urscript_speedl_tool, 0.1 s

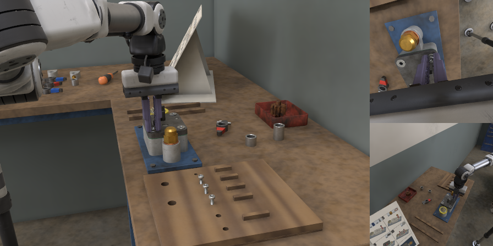R -79 305 785, 0 100 0, -97 0 -24, 10. Base. Camera 383, -1 36 93, 100 3 0

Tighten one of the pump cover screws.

speedl(in_tool([0.000, 0.000, 0.000, 0.00, 0.00, 0.00]), a=5)
rq_move(198)
set_base([0.000, 0.000, 0.00])
